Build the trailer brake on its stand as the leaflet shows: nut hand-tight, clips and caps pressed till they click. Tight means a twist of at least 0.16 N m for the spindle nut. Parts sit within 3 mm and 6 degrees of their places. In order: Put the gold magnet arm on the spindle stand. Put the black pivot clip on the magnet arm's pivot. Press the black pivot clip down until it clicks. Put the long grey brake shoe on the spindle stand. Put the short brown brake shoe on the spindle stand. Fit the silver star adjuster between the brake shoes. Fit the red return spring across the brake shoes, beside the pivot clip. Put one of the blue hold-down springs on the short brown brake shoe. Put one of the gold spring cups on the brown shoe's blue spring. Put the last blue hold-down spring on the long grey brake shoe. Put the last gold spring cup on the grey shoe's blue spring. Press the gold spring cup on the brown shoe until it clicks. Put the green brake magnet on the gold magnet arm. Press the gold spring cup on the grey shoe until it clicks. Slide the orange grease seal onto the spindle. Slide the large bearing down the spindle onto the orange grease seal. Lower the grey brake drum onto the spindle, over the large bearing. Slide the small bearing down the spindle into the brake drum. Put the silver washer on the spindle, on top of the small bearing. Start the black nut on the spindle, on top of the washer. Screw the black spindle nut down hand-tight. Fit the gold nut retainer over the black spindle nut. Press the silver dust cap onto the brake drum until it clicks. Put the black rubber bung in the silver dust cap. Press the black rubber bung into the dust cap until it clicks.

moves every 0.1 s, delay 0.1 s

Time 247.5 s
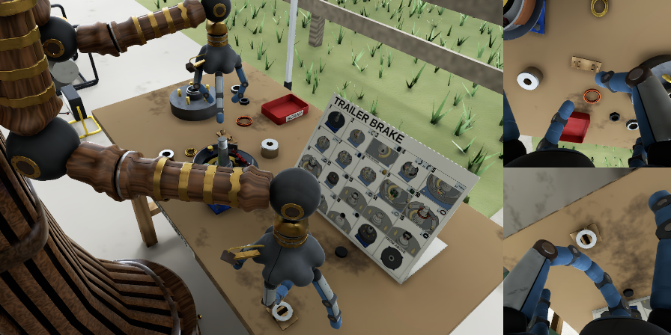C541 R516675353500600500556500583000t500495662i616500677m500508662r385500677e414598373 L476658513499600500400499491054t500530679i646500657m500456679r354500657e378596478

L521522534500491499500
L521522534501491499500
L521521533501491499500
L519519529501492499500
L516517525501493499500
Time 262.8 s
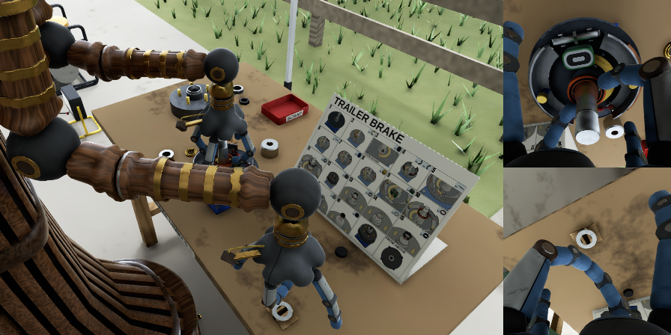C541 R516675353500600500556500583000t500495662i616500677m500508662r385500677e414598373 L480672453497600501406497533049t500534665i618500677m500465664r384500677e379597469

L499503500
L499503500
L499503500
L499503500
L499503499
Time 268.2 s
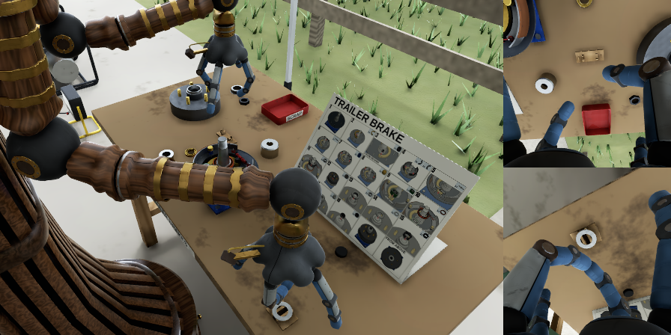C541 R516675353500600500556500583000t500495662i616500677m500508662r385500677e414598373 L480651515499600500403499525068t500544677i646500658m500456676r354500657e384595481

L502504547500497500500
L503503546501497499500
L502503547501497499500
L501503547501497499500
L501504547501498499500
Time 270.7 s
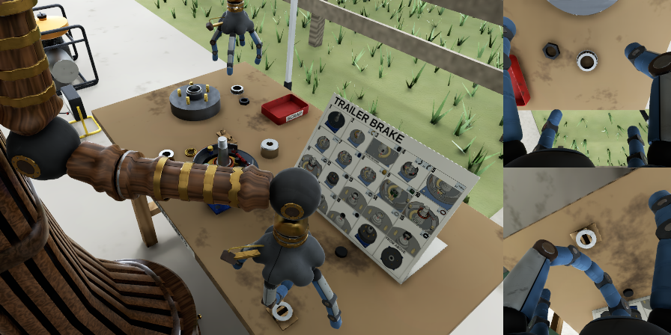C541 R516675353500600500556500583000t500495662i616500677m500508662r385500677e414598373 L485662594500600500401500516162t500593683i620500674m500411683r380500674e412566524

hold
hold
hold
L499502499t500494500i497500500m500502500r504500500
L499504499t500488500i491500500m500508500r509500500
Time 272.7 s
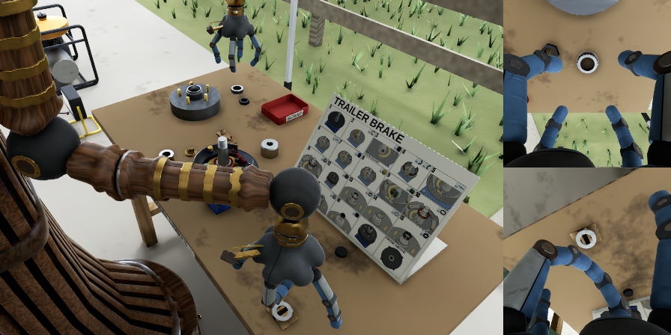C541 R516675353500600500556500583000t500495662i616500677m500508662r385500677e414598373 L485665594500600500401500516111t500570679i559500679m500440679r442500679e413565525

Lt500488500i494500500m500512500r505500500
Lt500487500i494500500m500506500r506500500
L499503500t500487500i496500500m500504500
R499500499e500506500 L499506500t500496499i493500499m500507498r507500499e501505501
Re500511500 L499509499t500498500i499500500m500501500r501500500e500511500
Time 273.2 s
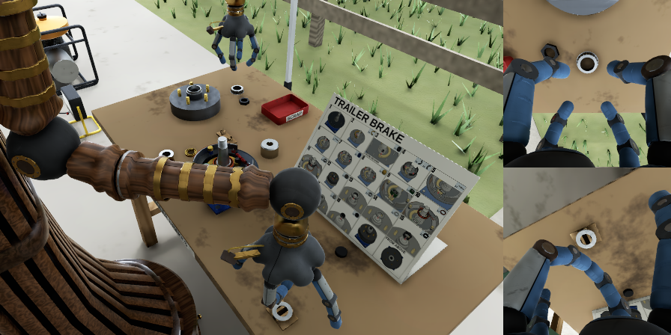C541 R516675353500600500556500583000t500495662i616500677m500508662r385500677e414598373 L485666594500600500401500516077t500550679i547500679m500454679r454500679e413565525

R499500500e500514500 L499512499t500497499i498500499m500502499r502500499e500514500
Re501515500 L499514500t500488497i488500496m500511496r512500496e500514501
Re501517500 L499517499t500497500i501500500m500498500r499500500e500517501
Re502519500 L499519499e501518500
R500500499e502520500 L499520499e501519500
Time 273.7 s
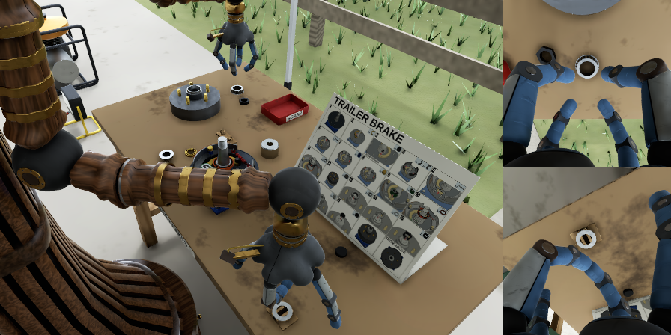C541 R516675353500600500556500583000t500495662i616500677m500508662r385500677e414605373 L485673594500600500401500516059t500541677i538500677m500462677r462500677e413573525

Re503520499 L500520500m500497501e501519501
Re503521499 L499519500e501520501
Re503520500 L499518499e500519500
Re504518500 L499517499e500517500
R499502500e504516499 L499516500e501514501
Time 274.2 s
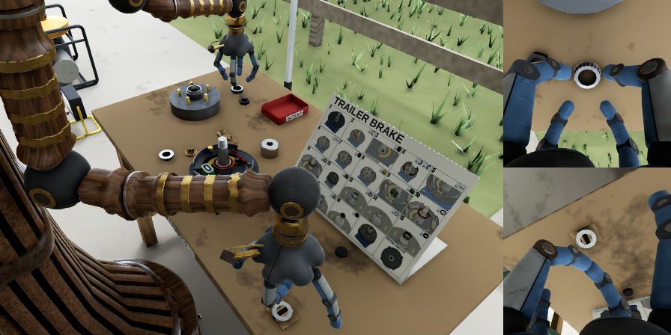C541 R516675353500600500556500583000t500495662i616500677m500508662r385500677e414616373 L485684594500600500401500516070t500545679i545500679m500455679r455500679e413584525

Re503514499 L499513499e501512501
Re503510500 L500510499e501509500
L499507500
hold
hold
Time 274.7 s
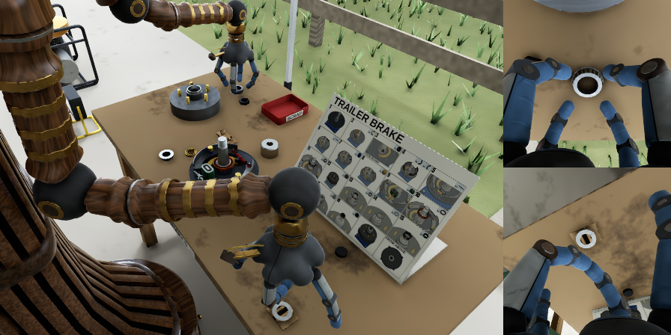C541 R516675353500600500556500583000t500495662i616500677m500508662r385500677e415623373 L485690594500600500401500516070t500545679i545500679m500455679r455500679e413590525

hold
hold
L500504499t500496500i496500500m500504500r504500500
L500508499t500494498i492500498m500509497r508500498
L499508499t500498500i499500500m500502500r501500500
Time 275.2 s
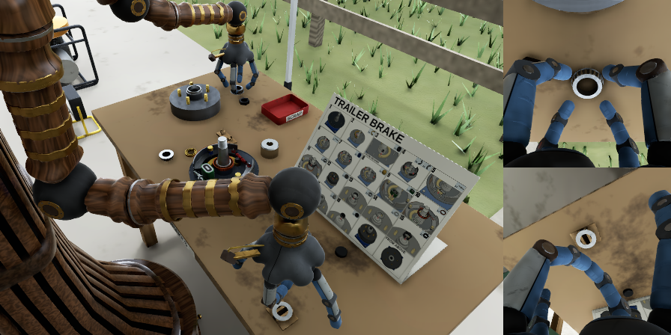C541 R516675353500600500556500583000t500495662i616500677m500508662r385500677e415622373 L485692594500600500401500516066t500543679i543500679m500457679r457500679e413589525

L499506499t500496499i495500499m500505499r505500499
R499501499 L499505499t500489497i486500495m500514495r514500495
L499504499t500499500i498500500m500502500r502500500
Lt500504501i505500502m500495502r495500502
L499501499i510500504m500490504r491500504
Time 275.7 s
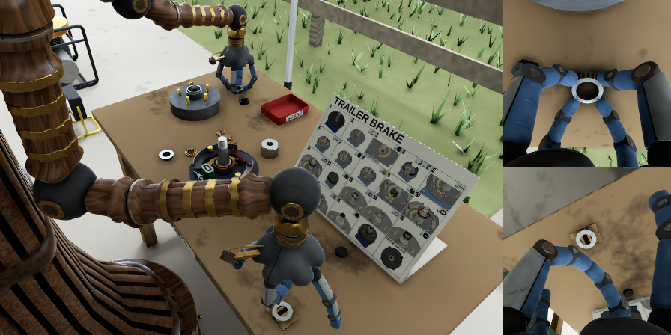C541 R516675353500600500556500583000t500495662i616500677m500508662r385500677e415622373 L485694594500600500401500516050t500536677i534500676m500467676r466500676e415587526

Lt500503501i505500502r495500502
Lm500498501
Lt500499501i497500500m500503500r503500500
Lt500496501i494500500m500506500r506500500
Lt500495500m500506500
Lt500494500i494500500m500506500r506500500
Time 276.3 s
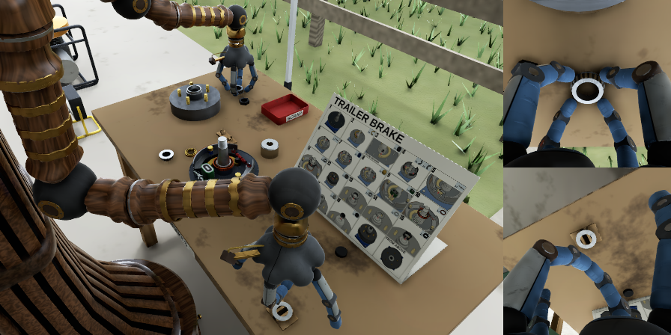C541 R516675353500600500556500583000t500495662i616500677m500508662r385500677e415622373 L485694594500600500401500516056t500538679i537500679m500463679r463500679e415587526

Lt500494500i494500500m500506500r506500500
Lt500495500i494500500m500506500r506500500
Lt500499499i497500499m500503499r501500499
Lt500495497i493500496m500508496r508500496
Lt500490495i486500493m500514493r515500493
Lt500486494i482500491m500518491r520500491
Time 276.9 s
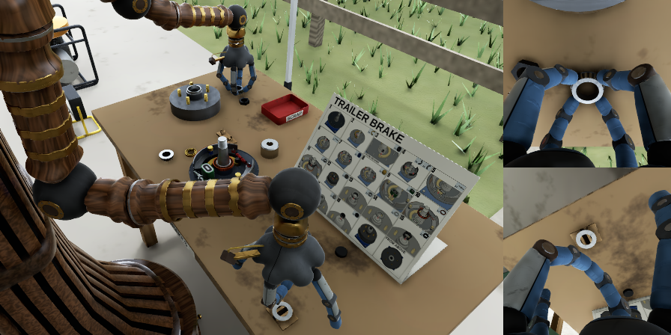C541 R516675353500600500556500583000t500495662i616500677m500508662r385500677e415622373 L485694594500600500401500516046t500533679i532500679m500468679r467500679e415587526

hold
hold
Lt500488495
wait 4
L499497500
Re500495500 L499493500e500495500
R499502499e499489500 L499489499e501488501
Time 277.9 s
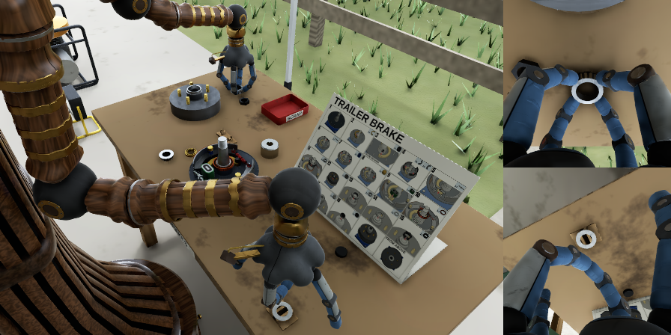C541 R516675353500600500556500583000t500495662i616500677m500508662r385500677e415622373 L485694594500600500401500516043t500532679i531500678m500469679r468500679e415588526

Re498485500 L500486499e501484501
R499502500e498484500 L499484499e501482501
Re498482500 L499483499e501481501
Re498480500 L499481500e501479501
Re498480500 L499480500e501478501
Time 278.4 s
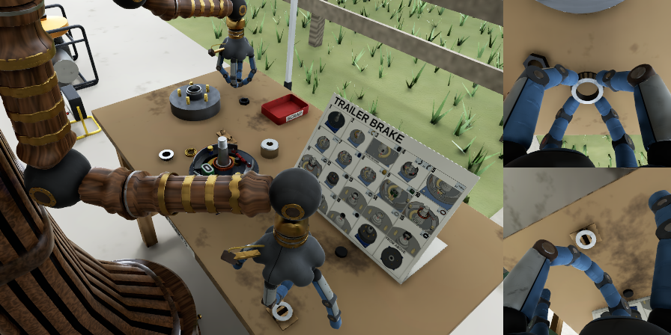C541 R516676353500600500556500583000t500495662i616500677m500508662r385500677e414615373 L485685594500600500401500516043t500532679i531500678m500469679r468500679e414580526

Re499480500 L499479499e501478501
Re499480500 L499480499e501479501
Re500481500 L499482499e501479501
R499500499e500483500 L499484499e502481501
Re500486500 L499485499e501484501
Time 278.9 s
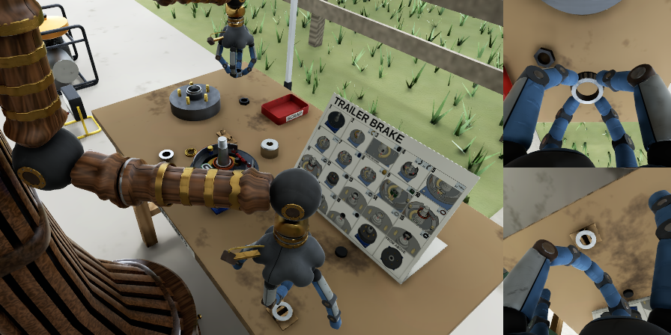C541 R516676353500600500556500583000t500495662i616500677m500508662r385500677e414604373 L485674594500600500401500516043t500532679i531500678m500469679r468500679e414569526

Re500489500 L500488499m499518492r518501492e501487501
Re500492500 L499491500e501490501
L499494500
hold
hold
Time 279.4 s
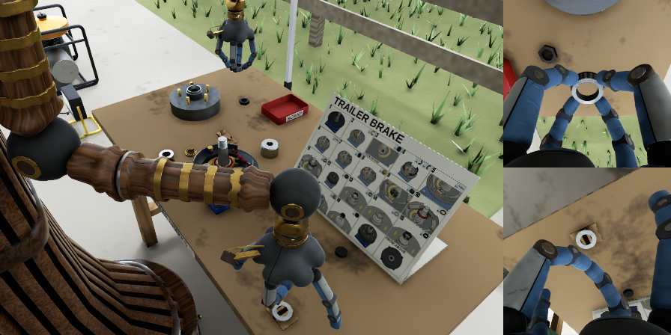C541 R516676353500600500556500583000t500495662i616500677m500508662r385500677e414598373 L485669594500600500401500516043t500532679i531500678m500469679r468500679e414564526

hold
hold
L499497495
L499494489
L498491482
L498488476
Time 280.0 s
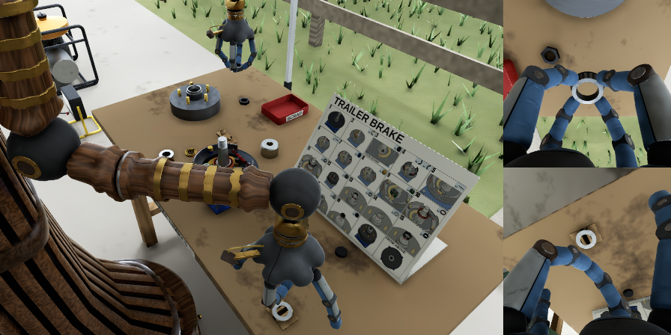C541 R516676353500600500556500583000t500495662i616500677m500508662r385500677e414598373 L485668592500600500401500516043t500532679i531500678m500469679r468500679e412567524

L498485470
L498483466
L498482464
L498481464
L498481464
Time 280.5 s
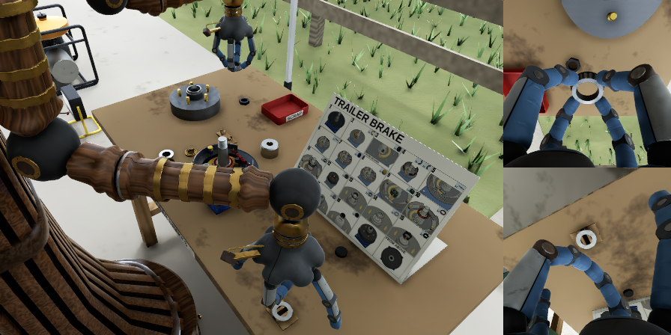C541 R516676353500600500556500583000t500495662i616500677m500508662r385500677e414598373 L484659576501600501401501516043t500532679i531500678m500469679r468500679e403580510

L498482464
L499485463
L499487462
L499490461
R499500500 L499493460
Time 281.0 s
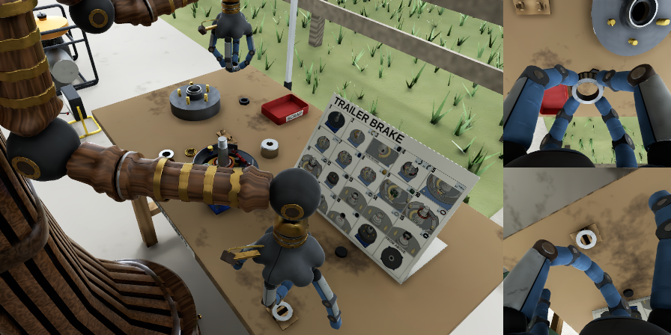C541 R516676353500600500556500583000t500495662i616500677m500508662r385500677e414598373 L483650556501600501401501516043t500532679i531500678m500469679r468500679e396588499

L499494460
L499494460
L499495460
L499495459
L499495459
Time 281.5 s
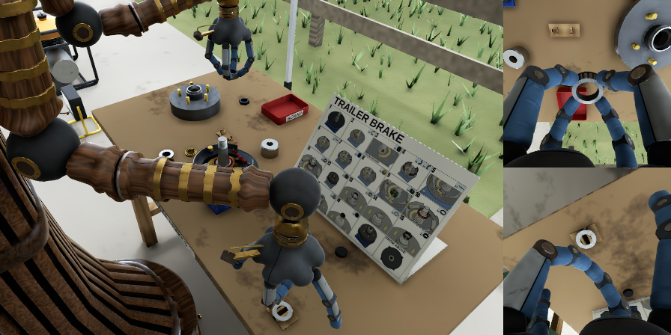C541 R516675353500600500556500583000t500495662i616500677m500508662r385500677e414598373 L483646534500600501401500516043t500532679i531500678m500469679r468500679e390592489

L498495459i484500493m499517492r519501491
L498495460
L498495460
L498495460
L498495460
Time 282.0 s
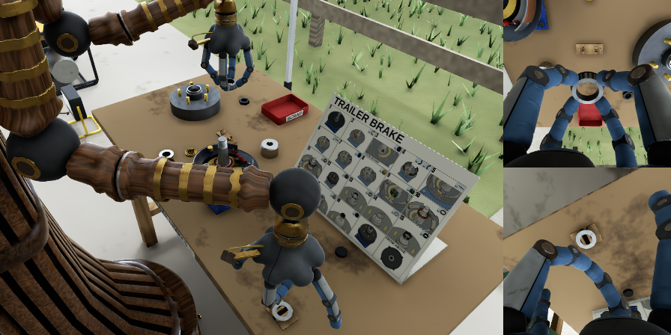C541 R516675353500600500556500583000t500495662i616500677m500508662r385500677e414598373 L482643511500600501401500516043t500532679i531500678m500469679r468500679e385595481

L499495460500500500500
L499495460
L498495460
L498495461
L499495460
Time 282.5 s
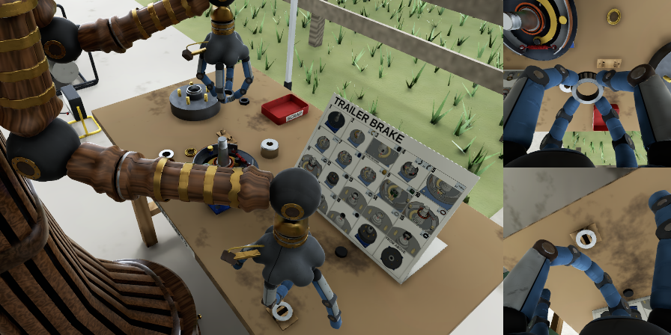C541 R516675353500600500556500583000t500495662i616500677m500508662r385500677e414598373 L481640489500600501401500516043t500532679i531500678m500469679r468500679e381596475

L498495460
L498496460
L498497459
L499501461
L499506465
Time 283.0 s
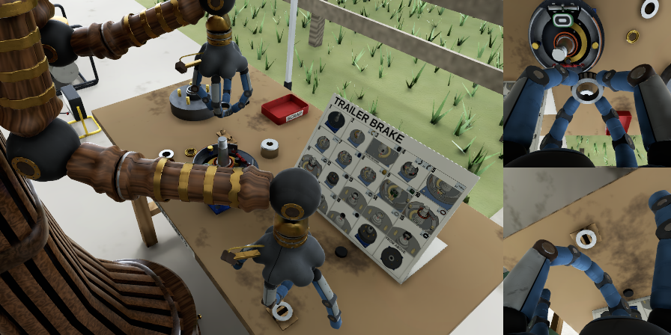C541 R516675353500600500556500583000t500495662i616500677m500508662r385500677e414598373 L480638467500600501401500516043t500532679i531500678m500469679r468500679e381597471

L499514472
L499522480
L498530488
L499535494
L499534498500500500500
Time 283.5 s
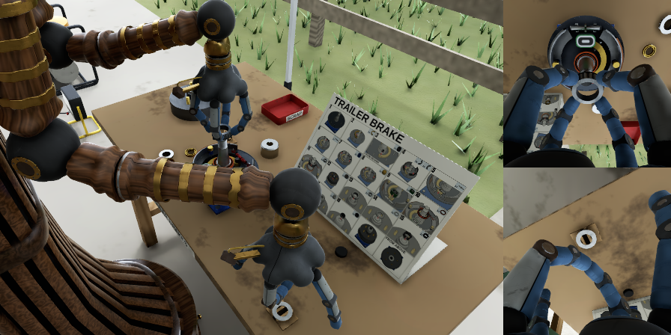C541 R516675353500600500556500583000t500495662i616500677m500508662r385500677e414598373 L480647453500600501401500516043t500532679i531500678m500469679r468500679e380597469

L499529500
L499521501i484501493r519500491
L498513501
L498506500
hold
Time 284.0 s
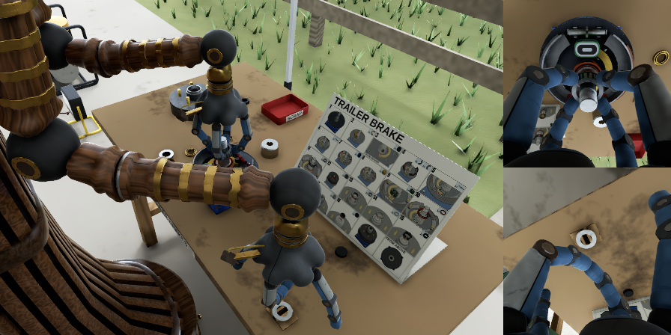C541 R516675353500600500556500583000t500495662i616500677m500508662r385500677e414598373 L480661453499600501401499516043t500532679i531500678m500469679r468500679e378597469

L499500500
hold
L499501500
L499503501
L499505501
L499505501
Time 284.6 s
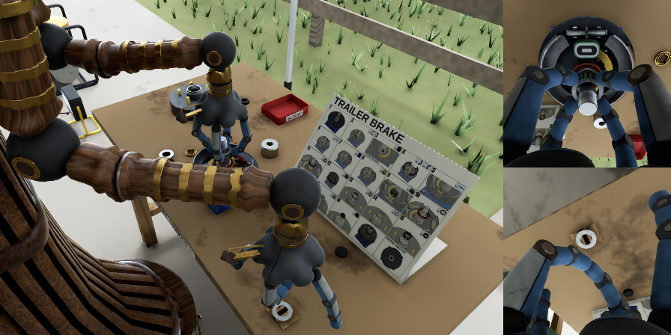C541 R516675353500600500556500583000t500495662i616500677m500508662r385500677e414598373 L480662453500600501401499516043t500532679i531500678m500469679r468500679e378597469

L498505500
L498505500
L499504499
L499504499
L499504500
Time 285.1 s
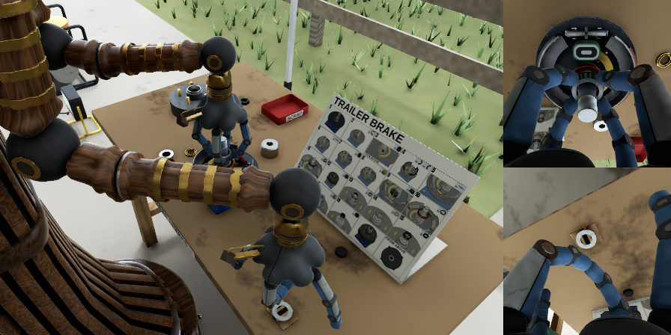C541 R516675353500600500556500583000t500495662i616500677m500508662r385500677e414598373 L480665453500600501401499516043t500532679i531500678m500469679r468500679e378597469

L499505500
L499504500
L499504500
L499505500
L499505500
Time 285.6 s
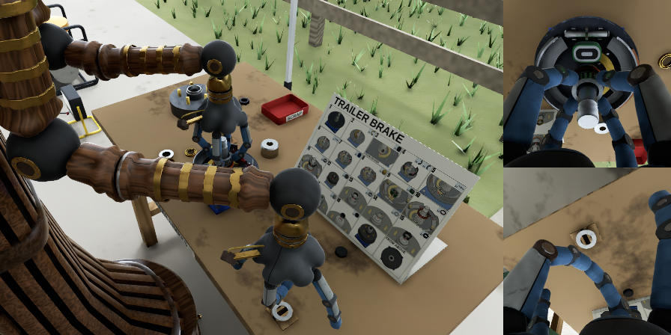C541 R516675353500600500556500583000t500495662i616500677m500508662r385500677e414598373 L480667453500600501401499516043t500532679i531500678m500469679r468500679e378597469

L499504500
L499504500
L499504501
L499503501
hold
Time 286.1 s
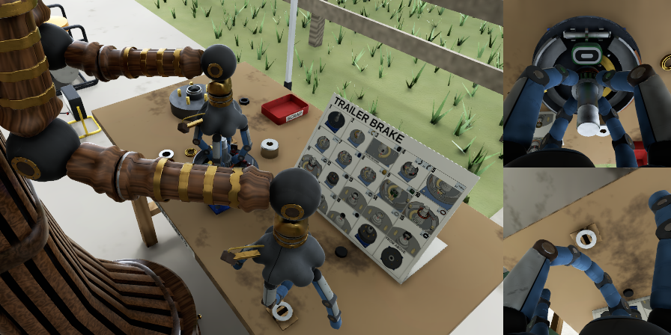C541 R516675353500600500556500583000t500495662i616500677m500508662r385500677e414598373 L480669453500600501401499516043t500532679i531500678m500469679r469500679e378597469

hold
L499502500t500491496i489501496m499512495r513500494
Lt500497499i497500499m500504499r504500499
Lt500501500i501500500m500499500r499500500
Lt500501500i501500500m500499500r499500500
Lt500502500i502500500m500498500r498500500
Lt500502500i502500500m500498500r498500500
Lt500506500i506500500m500493500r493500500
Lt500508500i510500500m500490500r491500500
Li507499500m500492500r493500500
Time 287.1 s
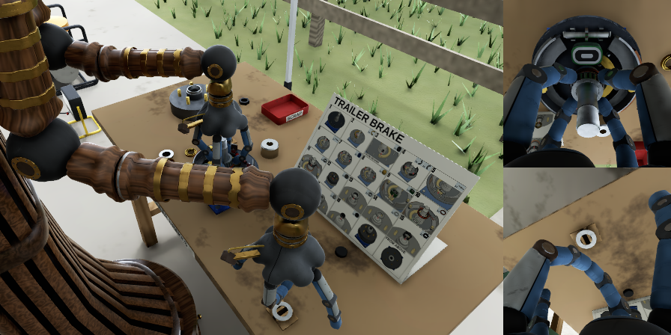C541 R516675353500600500556500583000t500495662i616500677m500508662r385500677e414598373 L480670453500600501401500516052t500537679i536501679m500465679r464500679e378597469

hold
hold
hold
L499500500
L498497500
L498494500
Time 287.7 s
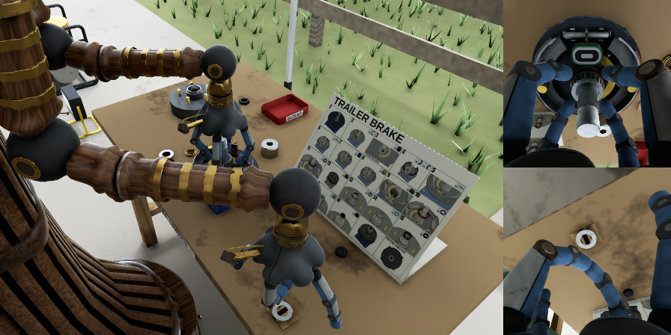C541 R516675353500600500556500583000t500495662i616500677m500508662r385500677e414598373 L480669453500600501401499516066t500543679i543500679m500457679r457500679e378597469

L499490500
L500486500
L499484500
L499486500
L499493500
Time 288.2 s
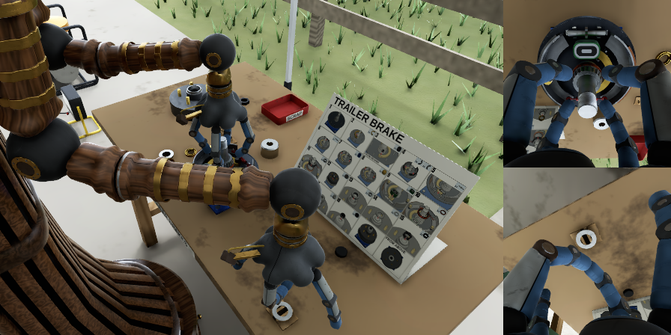C541 R516675353500600500556500583000t500495662i616500677m500508662r385500677e414598373 L480662453500600501401500516066t500543679i543500679m500457679r457500679e378597469

hold
hold
Rt500510491m500479483
Rt500499502i499500500m500493497r501500500 L499500500
Rt500467519i497500501m500530519r503500501
Rt500422522i496500501m500579522r504500501
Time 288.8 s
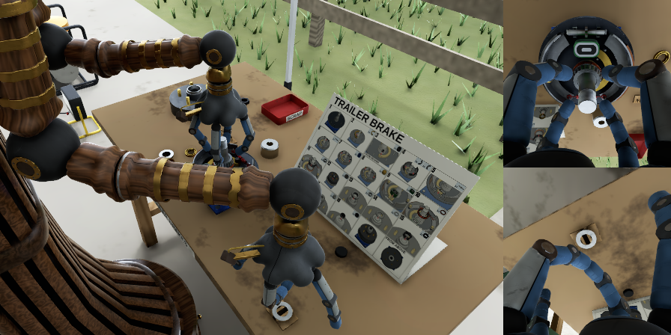C541 R516675353500600500556500583000t500492664i615500677m500508663r386500677e414598373 L480661453500600501401500516066t500543679i543500679m500457679r457500679e378597469

Rt500409512i496500501m500589515r504500501
Ri497500501
Rt500469494m500538493
Rt500488496
hold
